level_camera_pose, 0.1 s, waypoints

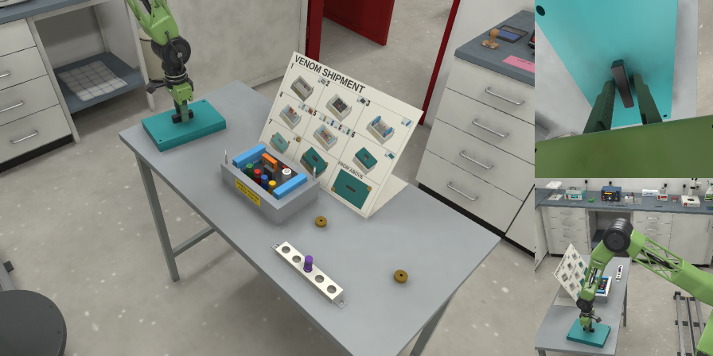R -278 778 1115, 0 100 0, -54 0 84, 32. Base. Camera 818, -1 68 73, 100 1 0
R431695529500600500446500584032 B500500500

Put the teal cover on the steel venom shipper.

R431696529500600499446500584032 B500499500
